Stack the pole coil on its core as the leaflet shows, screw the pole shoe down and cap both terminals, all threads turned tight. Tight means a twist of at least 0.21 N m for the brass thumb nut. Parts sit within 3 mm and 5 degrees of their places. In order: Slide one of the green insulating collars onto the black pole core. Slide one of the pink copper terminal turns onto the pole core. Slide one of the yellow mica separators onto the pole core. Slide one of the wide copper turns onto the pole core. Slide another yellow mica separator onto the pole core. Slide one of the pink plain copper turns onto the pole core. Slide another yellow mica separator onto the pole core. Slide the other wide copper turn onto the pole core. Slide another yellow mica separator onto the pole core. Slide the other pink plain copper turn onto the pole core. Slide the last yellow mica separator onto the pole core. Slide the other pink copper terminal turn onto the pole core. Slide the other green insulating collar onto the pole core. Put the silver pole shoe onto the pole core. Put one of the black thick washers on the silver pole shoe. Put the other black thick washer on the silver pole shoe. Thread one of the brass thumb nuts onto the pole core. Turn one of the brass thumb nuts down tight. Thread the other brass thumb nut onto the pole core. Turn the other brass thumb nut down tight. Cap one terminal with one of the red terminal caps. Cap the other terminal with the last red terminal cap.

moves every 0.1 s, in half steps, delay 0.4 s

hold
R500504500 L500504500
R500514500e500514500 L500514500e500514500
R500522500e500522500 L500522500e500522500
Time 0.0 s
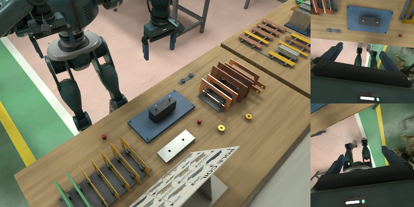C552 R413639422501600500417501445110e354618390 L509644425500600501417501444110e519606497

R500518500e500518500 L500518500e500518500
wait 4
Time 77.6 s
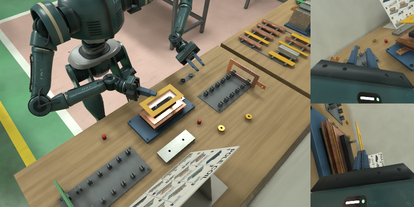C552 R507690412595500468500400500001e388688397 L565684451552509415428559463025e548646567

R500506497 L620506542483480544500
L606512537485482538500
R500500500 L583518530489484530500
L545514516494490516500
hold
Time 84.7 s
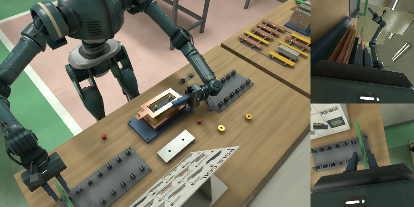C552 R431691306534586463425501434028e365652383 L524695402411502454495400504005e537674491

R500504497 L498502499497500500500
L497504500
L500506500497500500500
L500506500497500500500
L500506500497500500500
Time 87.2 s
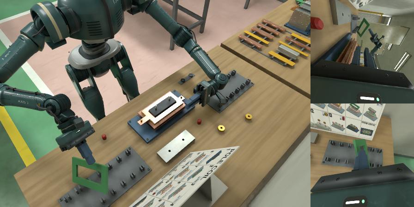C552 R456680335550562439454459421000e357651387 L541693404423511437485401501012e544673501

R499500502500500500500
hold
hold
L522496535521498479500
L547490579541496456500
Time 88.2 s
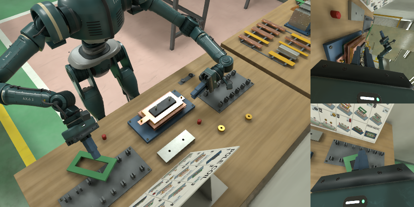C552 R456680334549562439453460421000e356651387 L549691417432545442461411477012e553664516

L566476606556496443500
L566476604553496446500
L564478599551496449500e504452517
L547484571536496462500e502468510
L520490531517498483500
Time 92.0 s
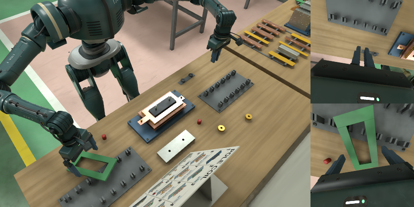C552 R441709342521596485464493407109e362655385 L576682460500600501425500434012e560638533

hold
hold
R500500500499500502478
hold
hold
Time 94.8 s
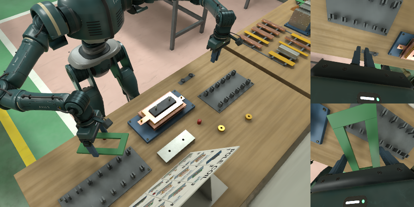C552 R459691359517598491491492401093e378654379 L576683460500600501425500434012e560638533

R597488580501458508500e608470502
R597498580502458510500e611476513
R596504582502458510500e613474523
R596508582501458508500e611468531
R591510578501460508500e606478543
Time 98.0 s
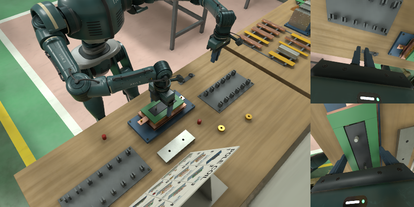C552 R511702404500600500566500425093e438653389 L576683461500600501425500434012e560638534

R500484500 L432544541
R500460497 L433544542
R501438490500500500473 L435544544
R502438464 L435544544
R504454435 L433544542
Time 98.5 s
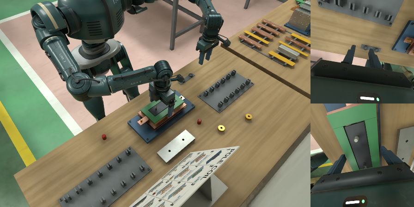C552 R511701404499600500566500425103e438652389 L562692469500600501425501434040e557641545

R508474403503500500500 L437546538
R509492390 L447542533
R506520417 L467526522
R504540459
R502534486
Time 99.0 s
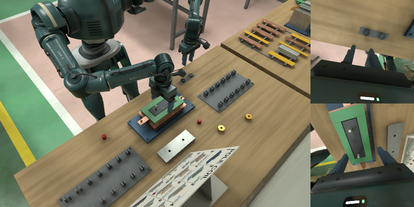C552 R512687390499600500566501425076e438644387 L542705482500600501425500434040e554643556

R501512496
hold
hold
B505500500
B517501500
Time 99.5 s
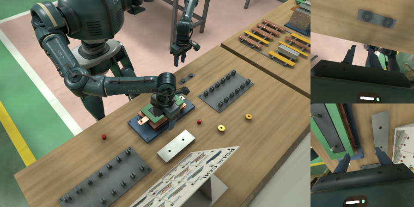C552 R513693378500600501566501425076e439645387 L538708484500600501425500434040e553643558

B532502500
B542503500
B541502500
B530502500
B513501500
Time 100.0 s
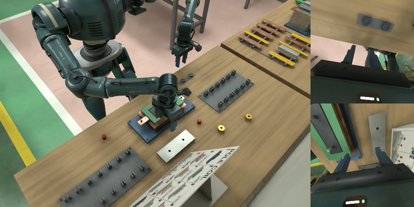C552 R518693374500600500566500425076e444645382 L543708480500600500425500434040e558643553

hold
hold
hold
hold
hold
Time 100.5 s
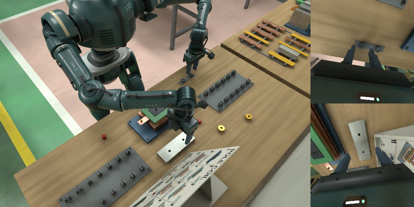C552 R527693364500600501566501425076e453645373 L553708470500600501425500434040e567643543

hold
R500522500
R501548498
R501582498
R501598498
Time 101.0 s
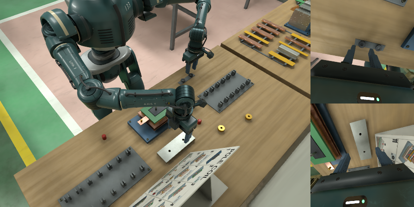C552 R527693364500600501566501425076e453645374 L552708471500600501425500434040e567643544

R500568500
hold
R500500500
hold
R500502500
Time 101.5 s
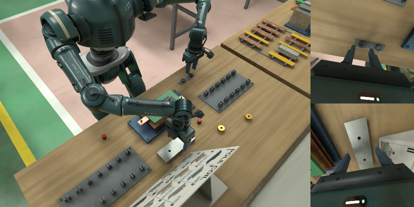C552 R527712364499600501566501425076e453654376 L552708470500600501425500434040e567643544

R500512500
R500522500
R500524500
R500520500500500500475
R500514500
R500508500
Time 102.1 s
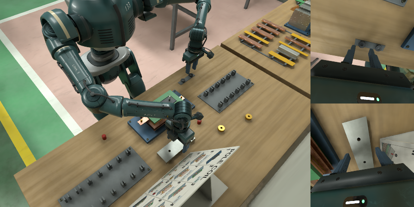C552 R527713364500600501566501425076e453655377 L552708470500600501425500434040e567643544

hold
hold
R500492500
R500480503
R496458510498500499490
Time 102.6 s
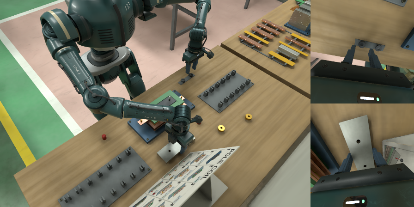C552 R527717364499600501566501425058e454657377 L552708470500600501425500434040e567643544

R493432523
R487406548e479466476
R480398571e482468478
R474402584e483474483
R470414591e489478488
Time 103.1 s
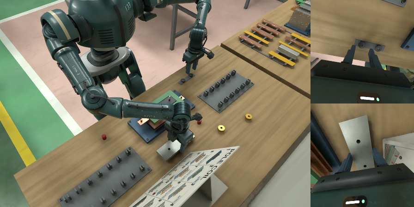C552 R526711367500600500566500424058e451655375 L552708470500600501425500434040e567643543

R470432601e495480493
R467452607503500500500e500474494
R468476597e501476496
R474494575e503476497
R486502541e501486498
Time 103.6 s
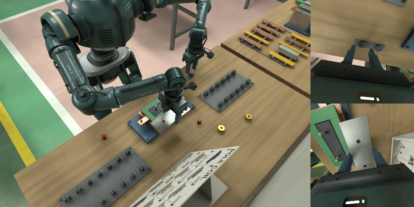C552 R519689389500600500565500424058e448649371 L552708470500600501425500434040e567643544

R495502514e498496499
R502500501e498498499
R502498501e498498499
Re500500500
hold
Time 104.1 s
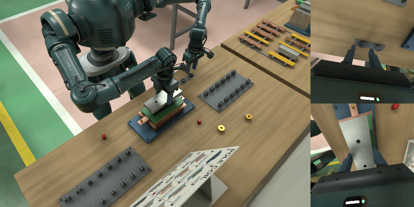C552 R514688405500600501566501424058e448645370 L552708470500600501425500434040e567643544

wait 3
R499492502
hold
R499492502
hold
hold
R499494502
hold
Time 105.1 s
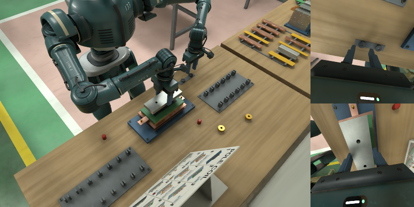C552 R514689405500600501565501424058e448646370 L552708470500600501425500434040e567643544

R497498500499500502500
R497502500
R499504502
R499504502
R499502502
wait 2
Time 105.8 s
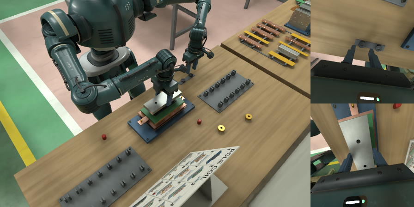C552 R513691405499600501565501424058e448646371 L552708470500600501425500434040e567643544

R499492502
R499498502
R500504500
R500512500
R499522502500500500520
R499520502
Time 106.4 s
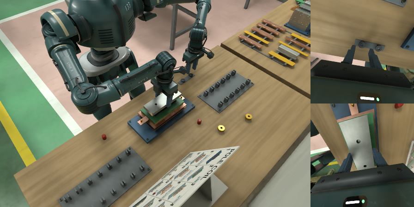C552 R513692405500600500566501425058e448647371 L552708470500600501425500434040e567643544

R497516500500500500500
hold
hold
R500494500
R498482499
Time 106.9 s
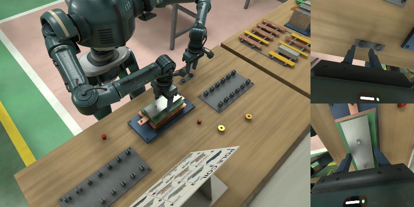C552 R513697406500600501566501425076e447650371 L552708470500600501425500434040e567643544

R489458488e489472488
R477440469
R456450438
R437474408
R428486397
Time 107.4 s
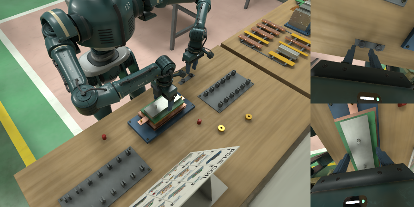C552 R512694404500600501566500425078e446647370 L552708470500600501425500434040e567643544

R427488398 L500502500
R428488397 L503516500
R428490394 L505530497
R427492393e417484494 L505532497500502500500
R425492394 L501528498500502500477
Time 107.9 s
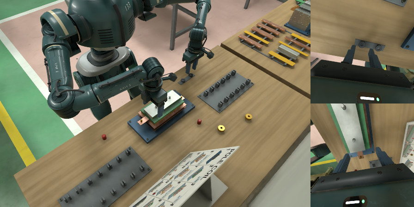C552 R498686384500600501566501425078e425643362 L552708470500600501425500434040e567643544

R427488396 L500518500
R428488397 L500508500
R431492402
R439498415
R464500450
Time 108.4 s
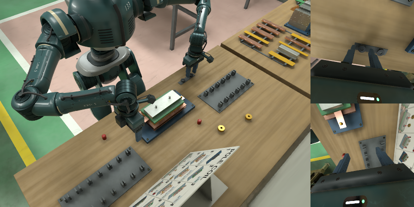C552 R478683355500600501566501425078e402640360 L553715470500600501425500434034e567645542

R489500482 L502502501500500500492
hold
R502500501
hold
hold
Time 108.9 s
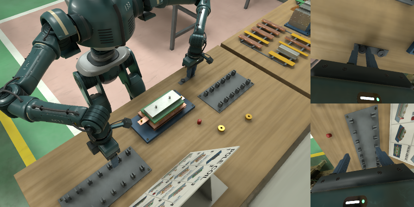C552 R464682335500600501566501425078e394639361 L553716470500600501425500434023e567645542

L500492500
L498478499
L492460485
L484446467
L468436437
L453432414
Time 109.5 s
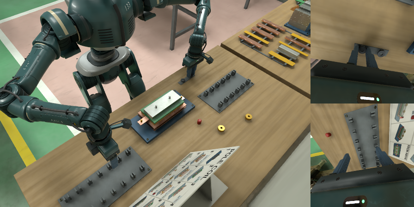C552 R464682335500600501566501425078e395639361 L553715470500600501425500434023e567645542

L446432401
L443436399e513496362
L442446396e501492362
L441460395e486494362
L436474391e475494368
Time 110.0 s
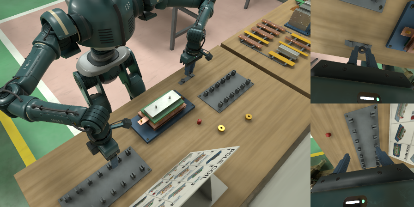C552 R464682335500600501566501425078e395639361 L545699455500600501425500434023e572647521

L436488391498500499500
L446502404
L458512423
L478516459
L493514486
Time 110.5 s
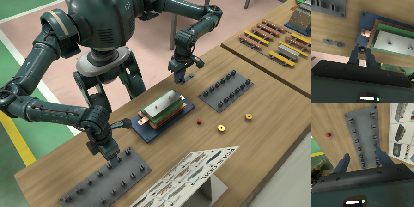C552 R464682335500600501566501425078e395639361 L527687423500600502425501434023e568645484

L501510498
L503508500
hold
L500502500
hold
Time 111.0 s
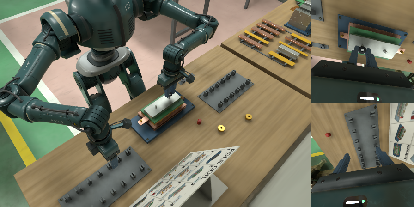C552 R464682335500600501566501425078e395639361 L521690412500600501425501434023e562646474

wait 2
L498502499
L498506499
L500510500
L500512500
L500512500
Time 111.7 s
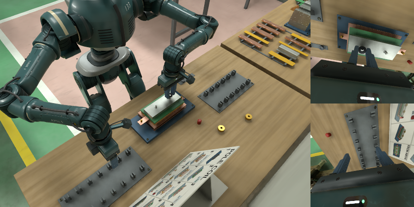C552 R464682335500600501566501425078e395639361 L521691412500600501425501434023e562647474

L500512500
hold
hold
L499500502
hold
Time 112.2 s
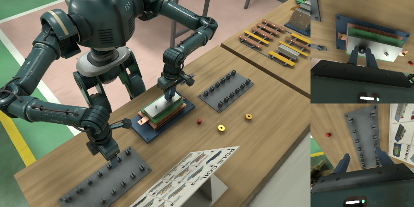C552 R464682335500600501566501425078e395639361 L521694412500600501425501434023e562648474

hold
L500504500
L500506500502500501515
L500506500502500501513
L500502500500500500500
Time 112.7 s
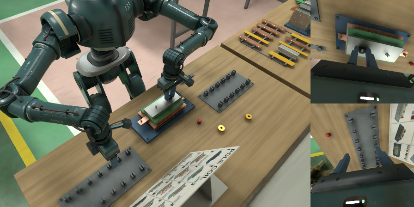C552 R464682335500600501566501425078e395639361 L521694412500600501425501434023e562648474

hold
hold
L501496498
L500490500500500500504
L504470511
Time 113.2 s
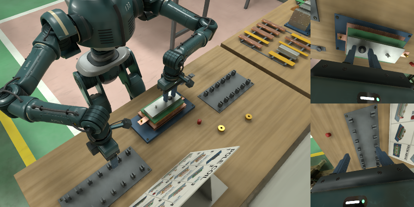C552 R464682335500600501566501425078e395639361 L521695412500600501425501434036e562649474

L510446525
L528456559
L543490596e543492594
L551524614
L551544614
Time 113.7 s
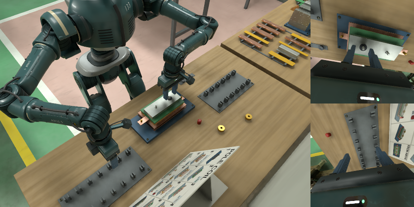C552 R464682335500600501566501425078e395639361 L522687416500600501425500434040e563646476

L546562605
L542578598
L540584591
L538584584
L525558557
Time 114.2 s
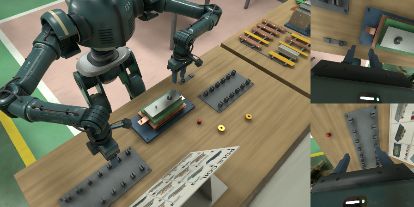C552 R464682335500600501566501425078e395639361 L535697445500600500425500434040e572648507

L510524525
hold
hold
L500510500
L500518500
